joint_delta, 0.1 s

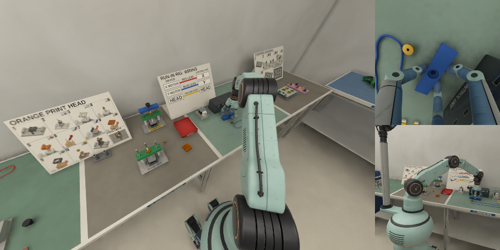R joints 42 53 61 7 59 -37, 461 -441 16, 0 -1 -100, 99 -14 0, 40, tips 0 -33 147, 25 14 147, -19 12 147. Torso joints 255. Base. Head -31 48. Camera 41 169 652, 57 -34 -74, -52 -86 0

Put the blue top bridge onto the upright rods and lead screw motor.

R500500500500501500460t500521492i475486487m523485485 B500500500
